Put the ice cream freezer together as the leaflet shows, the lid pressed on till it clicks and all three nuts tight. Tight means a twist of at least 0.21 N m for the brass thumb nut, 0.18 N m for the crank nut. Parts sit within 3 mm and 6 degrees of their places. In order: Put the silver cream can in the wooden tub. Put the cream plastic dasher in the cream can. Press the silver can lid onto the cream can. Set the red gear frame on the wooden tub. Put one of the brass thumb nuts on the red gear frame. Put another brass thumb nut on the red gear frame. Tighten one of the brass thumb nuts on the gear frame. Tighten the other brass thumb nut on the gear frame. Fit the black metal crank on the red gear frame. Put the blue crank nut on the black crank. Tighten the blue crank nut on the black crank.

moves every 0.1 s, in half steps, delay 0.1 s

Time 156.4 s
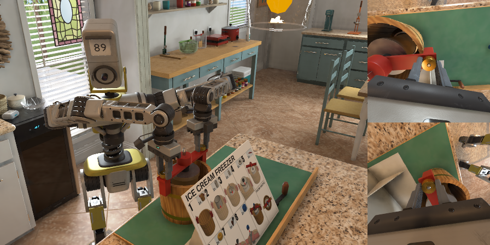C524 R482651474500600500437500578030e415602501 L516651520500600500585500553030e544606586

R501498499500584500500 L497498500500584500500
R501498499500580500500 L497498500500578500500
R501498499499550499500 L497498500500550500500
R501498499499518499500
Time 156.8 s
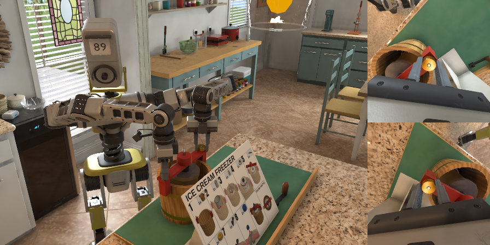C524 R482651475499600500494500600030e416601502 L515651520500600500600500494030e544607585

hold
hold
R503498500500500500514 L499498501500500500515
L499498501501500501514
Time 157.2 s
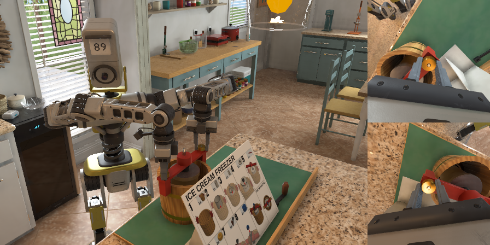C524 R482651475500600500503500600030e415600502 L515651520500600500599500486030e544607585

R500500500
hold
hold
hold
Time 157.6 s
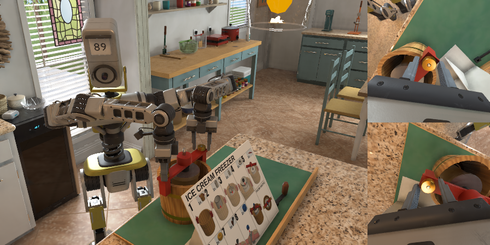C524 R482651475500600500503500600044e416600502 L515651520500600500599500485044e544607585

R500500500500492500500 L500500500499492499500
R500500500500456500500 L500500500499458499500
R500500500500420500500 L500500500500420500500e500500500
R500500500500402500500 L500500500501402501500
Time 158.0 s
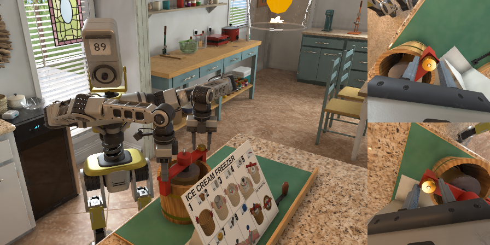C524 R482651475500600500489500599044e416601501 L515651520500600500600500499044e544607585

R499500499500398500500 L500502500500400500500
R499500499500398500500 L500500500500398500500
R499500501500400500500 L499500499500398500500e499496501
R501500501500400500500 L499498499500398500500
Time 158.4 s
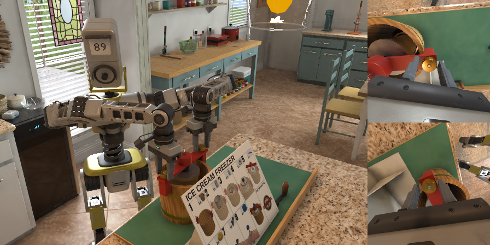C524 R482651474500600500424500565044e415602500 L515651520500600500574500567044e544605586

R500500500500398500500 L500500500500400500500
R500500500500398500500 L500498500500400500500
R500500500500400500500 L500498500500398500500e500496503
R500500500500400500500 L500500500500398500500
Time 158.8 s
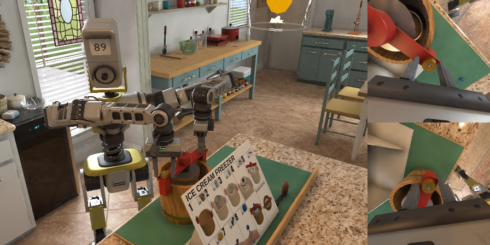C524 R482651474500600500400500495044e415603499 L515651520500600500507500600044e543604586

R500500500500398500500 L500502500500400500500
R500500500500398500500 L500500500499400499500
R500500500500400500500 L500500500500398500500e497496503
R500500500500400500500 L500500500500398500500
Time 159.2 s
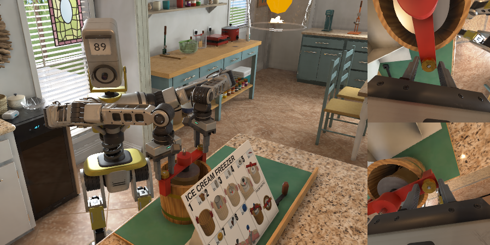C524 R482651475500600500432500427044e415605498 L515651520500600500436500577044e542602586

R500500500500398500500 L500500500500398500500
R500498500500398500500 L499498499500400500500
R500498500500398500500 L500500500500400500500e497492500
R500500500500398500500 L500500500500398500500
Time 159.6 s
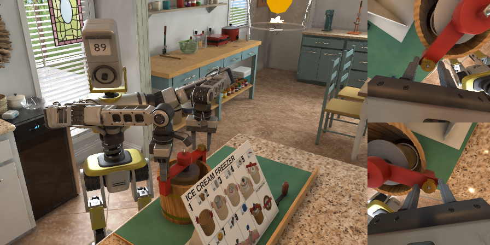C524 R482651475500600500501500400044e415606498 L515651520500600500401500512044e541600587

R501502499500400500500 L500500500500398500500
R500500500500400500500 L500500500500398500500
R500498500500398500500 L500500500500398500500e494490502
R500500500500398500500 L499500501500400500500
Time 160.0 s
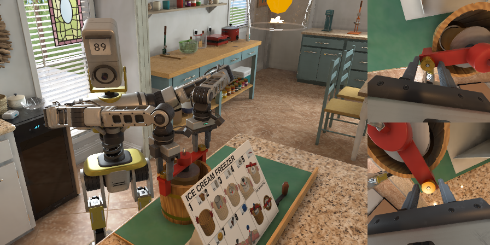C524 R482651475500600500570500428044e415607497 L515651520500600500420500439044e540597588

R500502500500398500500 L500500500500400500500
R500500500500400500500 L500498500500398500500e493486501
R500500500500400500500 L500498500500398500500
R500502500500398500500 L500500500500400500500
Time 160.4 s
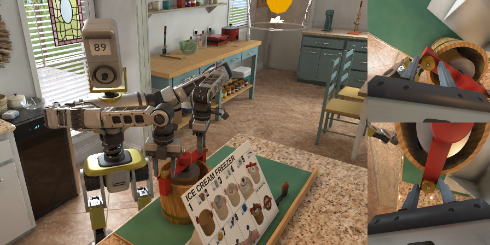C524 R482651475500600500600500496044e415608497 L515651520500600500484500401044e539594588

R499502499499398501500 L500500500500400500500e490482501
R499500499500398500500 L500500500500398500500
R500500500500406500500 L500500500500406500500
R500500500500442500500 L500500500500442500500
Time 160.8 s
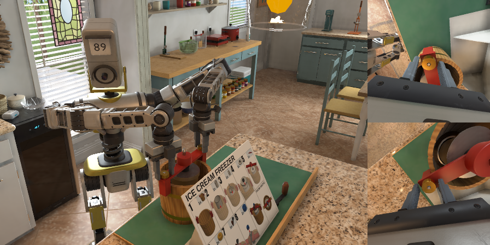C524 R482651475500600500574500567044e414609497 L515651520500600500557500418044e537590589

L500500500500478500500
hold
R501500501500500500495 L500500500501500501495
hold
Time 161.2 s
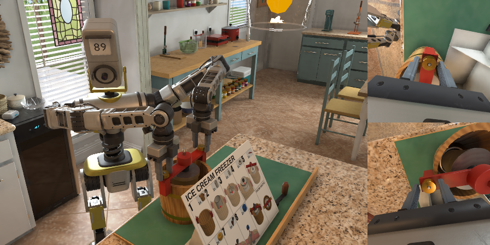C524 R482651475500600500555500584044e415609497 L515651520500600500577500436044e535588589

R500500500500500500495 L500500500500502500495
hold
R500500500500500500495 L500500500500500500495
hold
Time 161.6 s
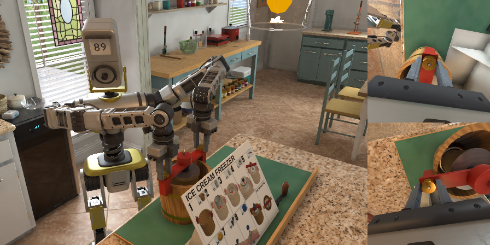C524 R482651475500600500555500584034e415609497 L515651520500600500576500435034e535588589

R500500500500500500495 L499500501500500500495
hold
R500500500500506500495 L500500500500506500495
R500500500500538500500 L500500500500538500500e509514498
R500500500500574500500 L500500500500574500504
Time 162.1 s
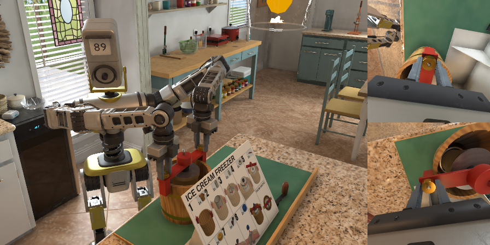C524 R482651475500600500556500583031e415609497 L515651520500600500575500434030e535588589

R500500500500590500504 L500500500500590500500
R500498500500592500500 L500500500500592500500
R500498500500592500500 L501500499500592500500e511522498
R500498500500592500500e501490504 L501500499500592500500
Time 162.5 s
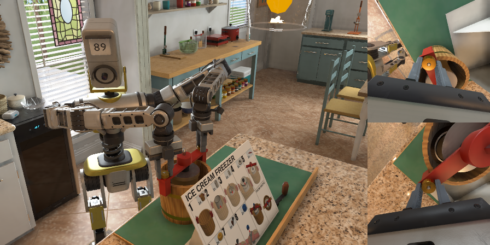C524 R482651475500600500594500535031e415609497 L515651520500600500524500403030e538592588

R501498501500594500500 L501500499500592500500
R501498501500594500500 L500500497500594500500
R500498500500592500500 L502500496499594501500
R500498500500592500500 L502500496499592501500
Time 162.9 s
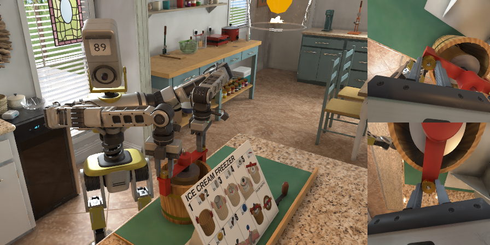C524 R482651475500600500594500466030e415607498 L515651520500600501455501410030e539596588

R500498500500592500500 L500500494497592500500e509516495
R501498501500592500500 L500500494497592500500
R503498500500592500500 L499500493499592501500
R503498500501594499500 L499502493499594501500
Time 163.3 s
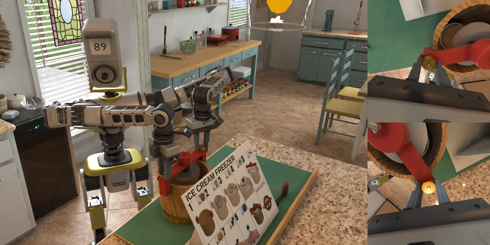C524 R482651475500600500551500414030e415606498 L515651521500600501408501460030e541599587

R503498500501594499500 L499500493497594500500e504514496
R503498500500586500500 L498500491497586500500
R503498500500554500500 L496500493497554503500
hold
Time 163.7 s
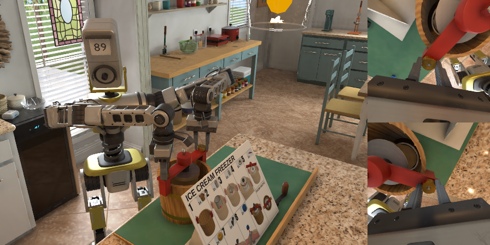C524 R483651474500600500486500401031e415606498 L515651521501600501404501526030e542601587

R499498501501504499504
L496500493499500501500
R499498501500500500500
hold
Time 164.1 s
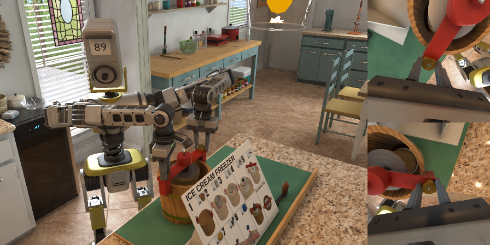C524 R483651474500600500477500403032e415606498 L515651521500600501406500535030e542601587

hold
R499498501500510500490 L496500493497528500490
R499498501500520500500 L496500493497556500500
R499500501501522501500 L495500494497568503500
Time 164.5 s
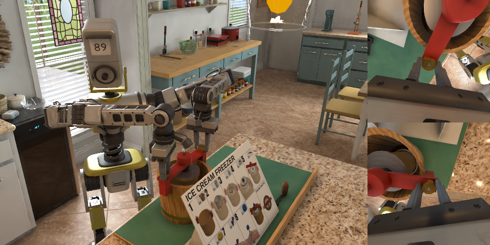C524 R483651474500600500472500404032e415606498 L515651521501600501412500548030e542601587

R499500501501524501500 L496500496497570503500
R499500501501524499500 L495500494499570501500e504512496
R499500501501524499500 L493500495499570501500
R499500501500524500500 L493498495499570501500
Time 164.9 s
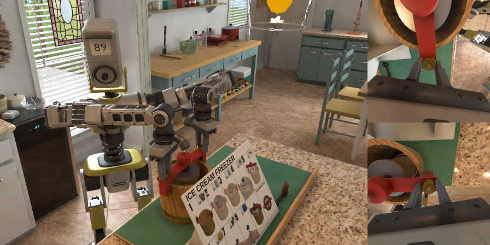C524 R483651474500600500456500410032e415606498 L516651521501600501448500585030e543603586

R499500501500522500500 L493498495500570503500
R497500503500522500500 L493498495500568503500
R497498503501524499500 L493498498500568503500
R499498501501522499500 L493500498500570503500
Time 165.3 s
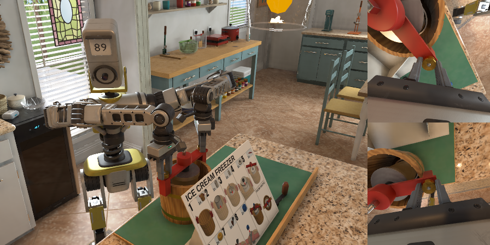C524 R482651474500600499441500419031e414605498 L516651520501600500497500600030e543604586

R499500501501522501500 L493500498500570503500e504510496
R499500501501524501500 L494500500500570503500
R499500501500526500500 L494500500500570503500
R499500501500526500500 L494498500501570501500
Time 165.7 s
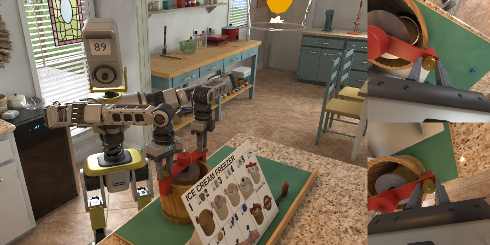C524 R482651474500600500429500430031e415605498 L516651520501600500548500588030e544605586

R501500501500524500500 L494498500501564501500
L494498500501540501500
R500500503500506500500
L496498501501502501500
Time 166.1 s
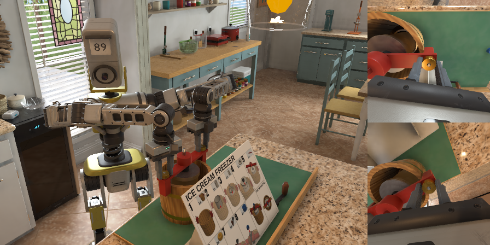C524 R482651474500600500420500439031e415605499 L516651520500600500577500564030e544606586

hold
L496498501501502501500
L496498501501514501500
L496498501501524501500
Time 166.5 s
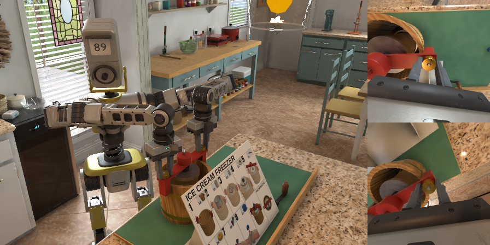C524 R482651474500600500420500440031e415605499 L516651520500600500578500562030e544606586

L496498501501530501500e502508496
L496498501500532500500
L496498501500532500500
L497498500501532501500
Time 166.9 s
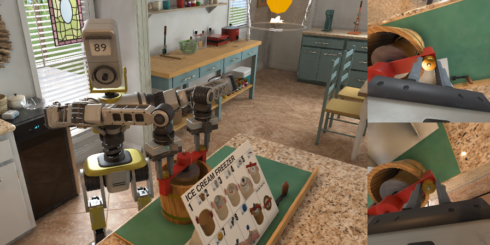C524 R482651474500600500420500440031e415605499 L516651520500600500590500543030e544607585

L497498500501530501500
L497498500500530500500
L497498500500532500500
L497498500500532500500
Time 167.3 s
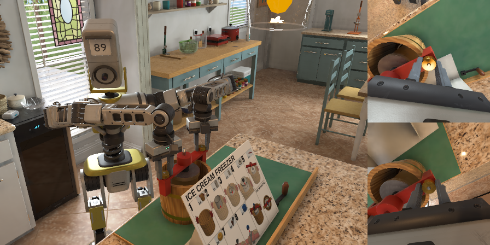C524 R482651474500600499420500440031e415605499 L516651520500600500598500521030e544607585

L497498500500532500500
L497498500500532500500
L497498500500530500500
L497498500500528500500
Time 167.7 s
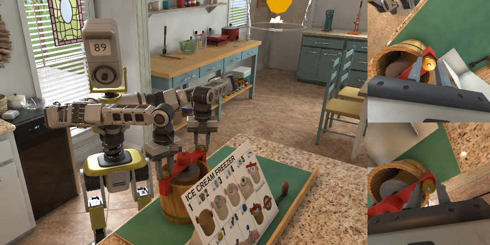C524 R482651474500600499420500440031e415605499 L515651520500600500600500496030e544607585

L497498500500518500500
hold
hold
L497498500500500500515
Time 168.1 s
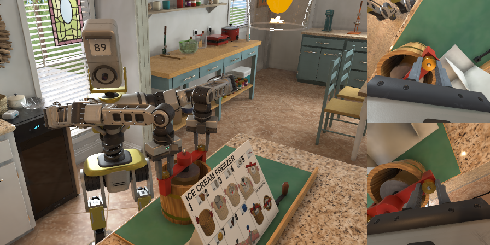C524 R482651474500600499420500440031e415605499 L515651520500600500599500486030e544607585

L497498500500500500514
hold
hold
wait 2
L501500501500492500500
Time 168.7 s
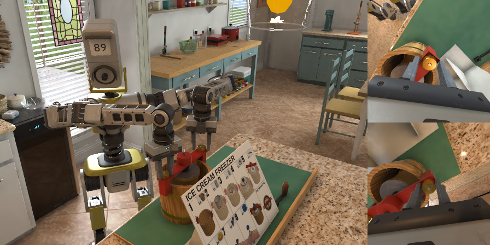C524 R482651474500600499420500440031e415605499 L515651520500600500599500485044e544607585

L501500501500456500500e503504500
L500498500500418500500
L499500501500400500500
L499500501499396501500
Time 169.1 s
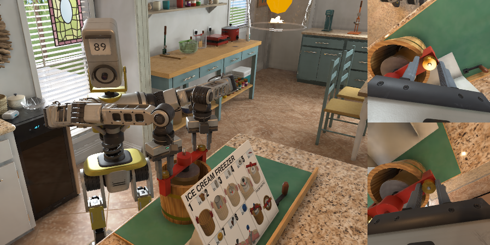C524 R482651474500600499420500440031e415605499 L515651520500600501596500527044e544607585

L500500500500396500500e498498504
Re500496503 L500500500500396500500
L500500500500396500500
L500498500500402500500
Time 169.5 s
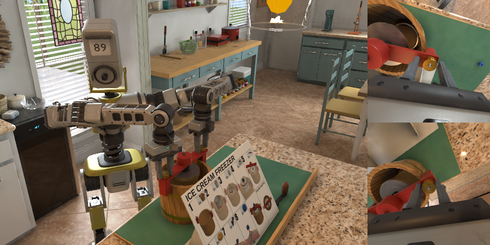C524 R482651474500600499420500440031e415604499 L515651520500600500549500587044e544605585

L501500501500438500500
hold
L499500501
L499500501500500500460
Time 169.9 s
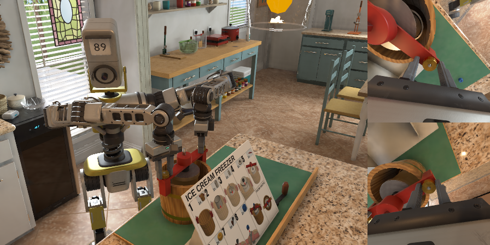C524 R482651474500600499420500440031e415604499 L515651520500600500514500599044e543604586

L500500500500500500460
L500500500500500500460
L500500497497500500490
L500500497497500500490
